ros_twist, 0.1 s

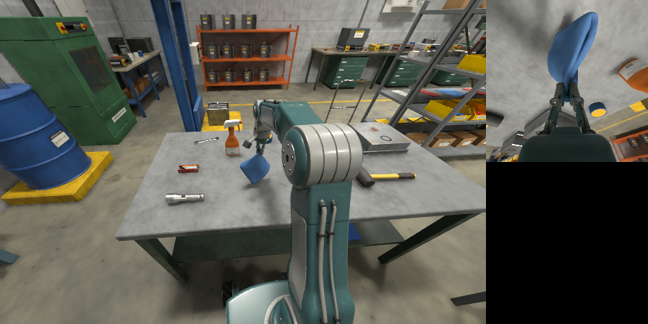R 573 -10 181, 8 -1 -100, 72 69 5, 6. Base. Head -8 42. Camera 25 143 630, 74 -10 -67, -14 -99 0

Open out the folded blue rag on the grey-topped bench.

twist: {linear: {x: -0.178, y: -0.001, z: -0.081}, angular: {x: 0.08, y: -0.29, z: -1.02}}
gripper: {position: 0.000}
cmd_vel: {linear: {x: 0.000, y: 0.000}, angular: {z: 0.00}}
head: {pan: 0.00, tilt: 0.00}
